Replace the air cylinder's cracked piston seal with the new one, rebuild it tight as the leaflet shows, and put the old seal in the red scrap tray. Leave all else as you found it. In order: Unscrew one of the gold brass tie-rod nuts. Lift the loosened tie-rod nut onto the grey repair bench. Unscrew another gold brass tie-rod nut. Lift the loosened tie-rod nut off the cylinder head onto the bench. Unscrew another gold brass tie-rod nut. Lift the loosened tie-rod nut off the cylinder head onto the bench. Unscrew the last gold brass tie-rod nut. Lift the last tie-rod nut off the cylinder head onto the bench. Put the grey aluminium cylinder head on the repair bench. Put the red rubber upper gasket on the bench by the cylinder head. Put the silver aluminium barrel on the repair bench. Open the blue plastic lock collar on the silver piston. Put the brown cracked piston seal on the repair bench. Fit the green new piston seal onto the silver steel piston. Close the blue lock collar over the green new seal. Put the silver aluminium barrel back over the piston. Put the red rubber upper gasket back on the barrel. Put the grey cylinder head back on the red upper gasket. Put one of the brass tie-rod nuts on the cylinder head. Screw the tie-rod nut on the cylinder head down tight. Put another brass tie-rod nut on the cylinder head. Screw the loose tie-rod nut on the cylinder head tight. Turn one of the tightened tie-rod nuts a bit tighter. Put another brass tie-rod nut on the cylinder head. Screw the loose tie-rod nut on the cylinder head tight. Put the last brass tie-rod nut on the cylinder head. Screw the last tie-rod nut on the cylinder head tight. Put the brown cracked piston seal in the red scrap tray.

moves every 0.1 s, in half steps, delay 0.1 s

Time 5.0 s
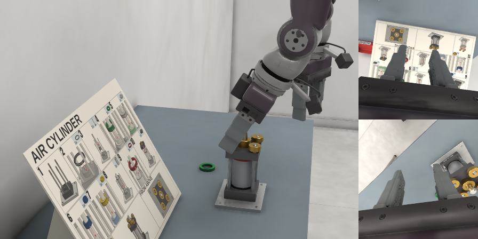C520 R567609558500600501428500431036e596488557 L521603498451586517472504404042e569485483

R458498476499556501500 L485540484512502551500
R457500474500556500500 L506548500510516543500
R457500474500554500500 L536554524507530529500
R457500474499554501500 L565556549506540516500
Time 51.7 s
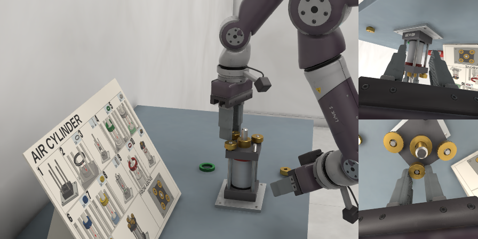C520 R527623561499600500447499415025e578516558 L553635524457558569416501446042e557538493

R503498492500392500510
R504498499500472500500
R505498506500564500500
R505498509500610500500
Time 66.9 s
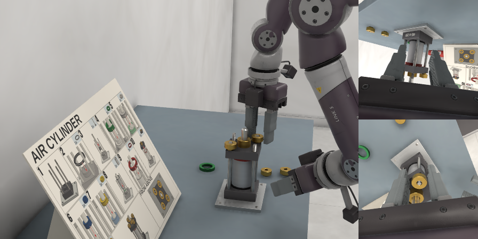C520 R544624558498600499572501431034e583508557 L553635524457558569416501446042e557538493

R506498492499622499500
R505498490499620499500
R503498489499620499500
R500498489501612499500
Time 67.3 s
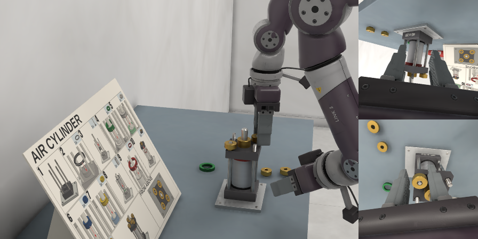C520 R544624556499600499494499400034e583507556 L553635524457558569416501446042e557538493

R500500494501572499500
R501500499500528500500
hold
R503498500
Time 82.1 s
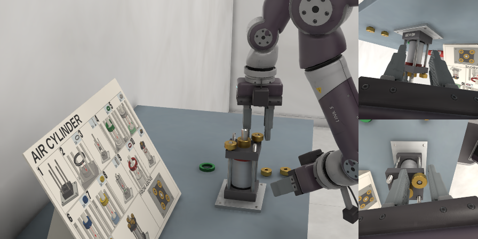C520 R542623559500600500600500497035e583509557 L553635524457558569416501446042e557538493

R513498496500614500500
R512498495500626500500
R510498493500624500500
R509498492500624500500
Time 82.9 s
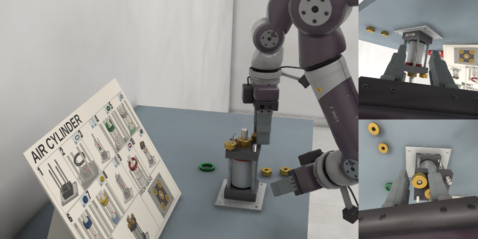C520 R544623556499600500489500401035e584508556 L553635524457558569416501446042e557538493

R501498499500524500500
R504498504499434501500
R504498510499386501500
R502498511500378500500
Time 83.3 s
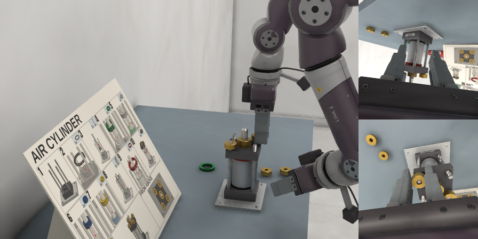C520 R544623556499600500490499401025e584507555 L553635524457558569416501446042e557538493

R500498511500376500500
R498498510500376500500
R495498510500376500500
R494498508500376500500
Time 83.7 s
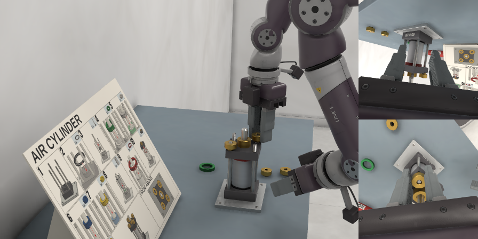C520 R544623558500600500563500422025e583508557 L553635524457558569416501446042e557538493

R493498507499378501500
R493498504499392501510
R499498501501472501500
R504498499501558501500
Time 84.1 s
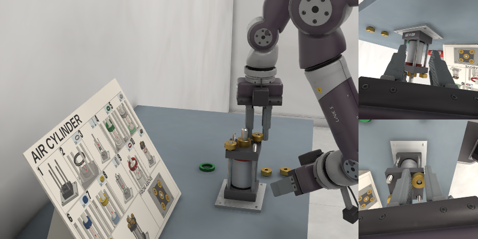C520 R542623559500600499600500500025e583509557 L553635524457558569416501446042e557538493

R507498496500608500500
R506498495500618500500
R503498492500616500500
R503500492500600500465
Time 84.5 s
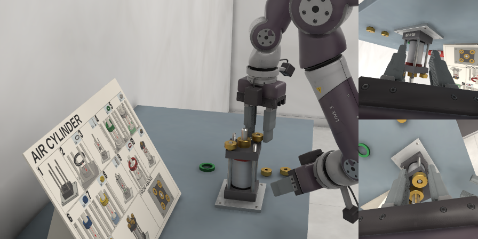C520 R543623558499600500574500433035e583508557 L553635524457558569416501446042e557538493

R502500496500522500500
R501498501500434500500
R498498504500386500500
R497498503500386500500
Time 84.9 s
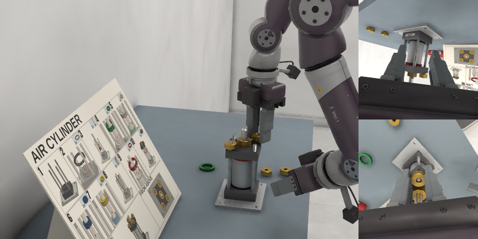C520 R543623557499600500576500435025e583508556 L553635524457558569416501446042e557538493

R499494501500428500500
R501490501500472500500
R501490501
hold
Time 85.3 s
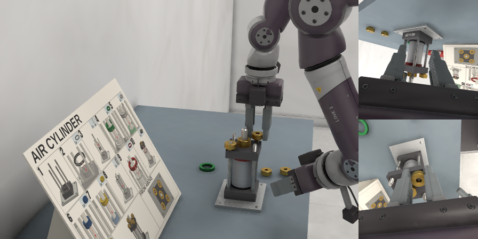C520 R542622558500600500596500473025e583508556 L553635524457558569416501446042e557538493

hold
hold
R503464500
R501438504500506500500
R500448530500522500500
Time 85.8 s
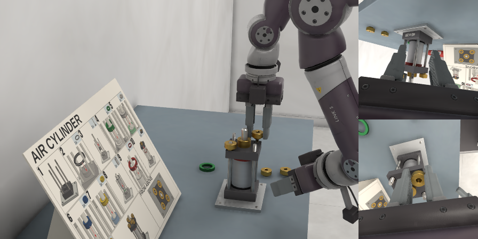C520 R542619558500600500596500473025e584506556 L553635524457558569416501446042e557538493

R502482558500540500500
R499518575500550500500
R496544575500552500500
R498566562501552499500
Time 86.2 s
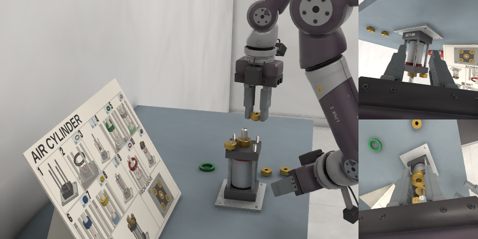C520 R542613565499600499589501455025e586503562 L553635524457558569416501446042e557538493

R500578544503552500500
R500584533501550501500
R500588530501550501500
R500590530501548501500e476578525
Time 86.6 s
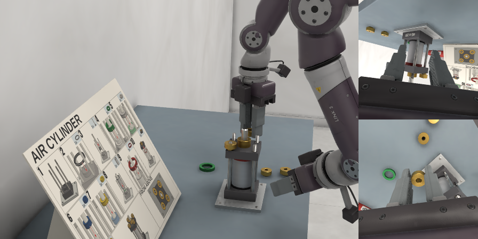C520 R541630578500600499564499423025e581516569 L553635524457558569416501446042e557538493

R500590527501544501500e478578523
R501580518501528501500
R501564510
R501542501
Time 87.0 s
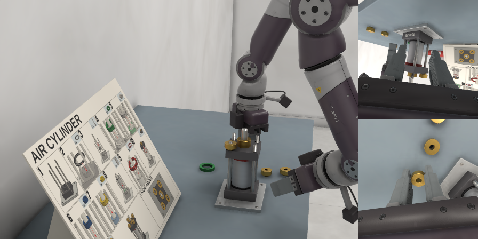C520 R541648584501600499539499408025e577532574 L553635524457558569416501446042e557538493

R501526499
R503510497
R501502499
hold
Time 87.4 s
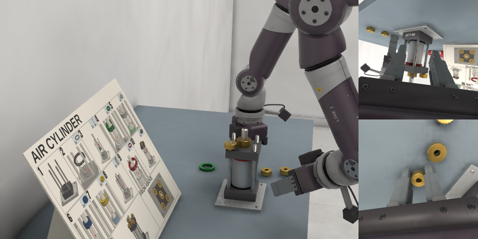C520 R541655584500600500538500408025e576538574 L553635524457558569416501446042e557538493

hold
R501500499500500500510
hold
hold
hold
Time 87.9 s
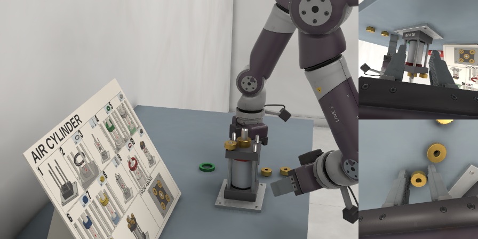C520 R541655584500600500538500408035e576538574 L553635524457558569416501446042e557538493

R501480499499502501500
R502450496499506501500
R496420490500516500500
R494406481501528499500
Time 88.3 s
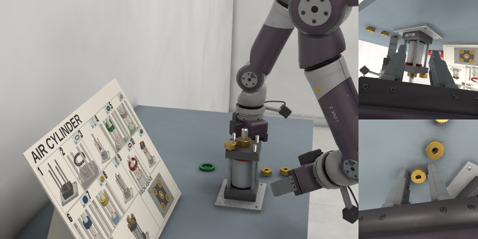C520 R541653584499600499537500407035e577534574 L553635524457558569416501446042e557538493

R491402473501534499500
R490400468499536499500
R487402466499538499500
R485406460499538499500
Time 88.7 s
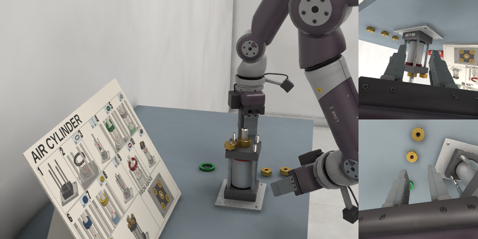C520 R539631579499600500515500401035e579517570 L553635524457558569416501446042e557538493

R479420448499538499500
R470438430499538499500
R465460415500536497500
R461476408500536497500
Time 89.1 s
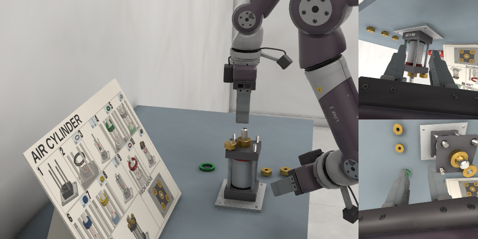C520 R534615568499600500487500401035e582507562 L553635524457558569416501446042e557538493

R464492414499534499500
R469504425499526501500
R478508447499518501500
R492504474
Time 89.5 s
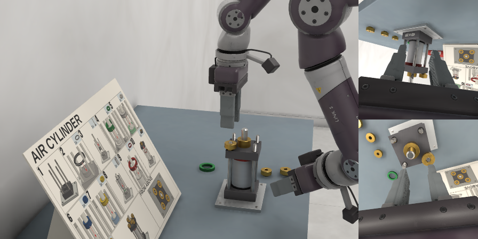C520 R526612553500600500466500406035e579510552 L553635524457558569416501446042e557538493

R500500494
hold
hold
R501526501
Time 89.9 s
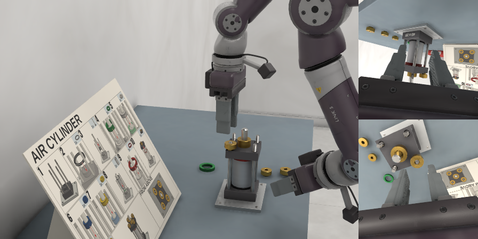C520 R524613548500600500461500408035e578512550 L553635524457558569416501446042e557538493

R501550501
R501552501
R501538501
R501520501
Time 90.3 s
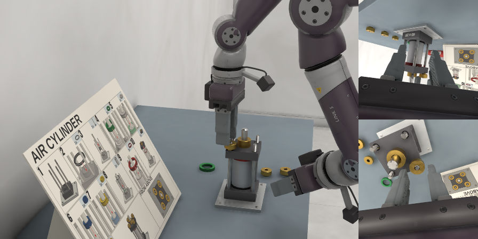C520 R524620548500600500462500408035e576517551 L553635524457558569416501446042e557538493

R504506502501500501465
hold
hold
R504498502500500500500
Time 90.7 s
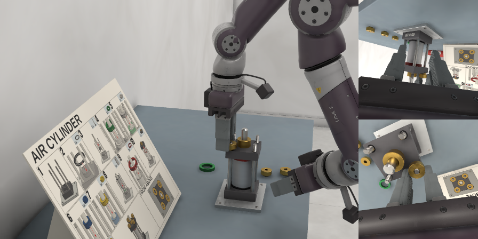C520 R524624548499600500461500408024e576519550 L553635524457558569416501446042e557538493

R504498499500492500500
R503498497500454500500
R505498493500412500500
R506498492500390500500
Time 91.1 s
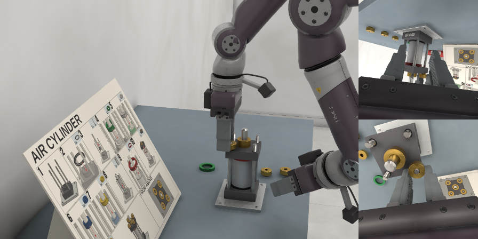C520 R524624547499600500474500403024e576519550 L553635524457558569416501446042e557538493

R506498492500384500500
R509498495500384500500
R510498496499384501500
R511498498500384500500
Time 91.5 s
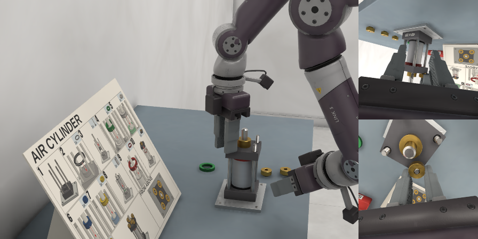C520 R524624545499600500551500414024e576519549 L553635523457558569416501446042e557538493

R511498500500384500500
R513498502500384500500
R510498505501400501510
R504500507501478501500
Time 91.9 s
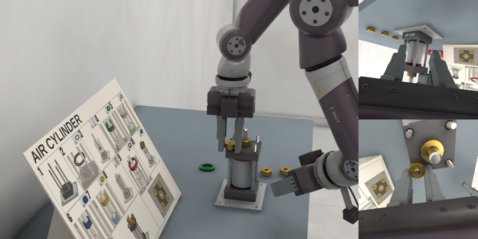C520 R526624544499600499599500489024e576518548 L553635523457558569416501446042e557538493

R495500507500568500500
R493498504500614500500
R493496504500622500500
R496496504500624500500
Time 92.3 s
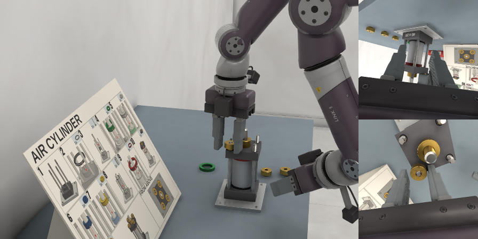C520 R525624545499600500585501447034e576519549 L553635524457558569416501446042e557538493

R497498508500626500500
R498498510500622500500
R500498511500622500500
R502498511500624500500
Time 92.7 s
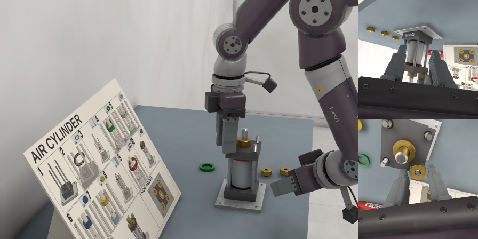C520 R524624546499600500522500403034e576519549 L553635524457558569416501446042e557538493

R504498510500608500466
R503498500500524500500
R502498496500432500500
R502498490499386501500
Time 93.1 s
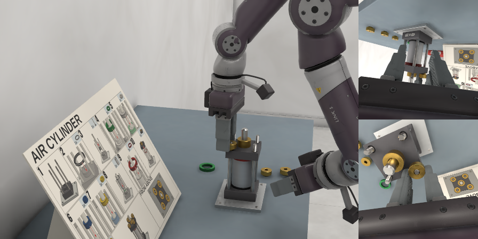C520 R524624548499600500469500405025e576519550 L553635524457558569416501446042e557538493

R505498490499376501500
R506498492500376500500
R507498493500374500500
R510498496500374500500
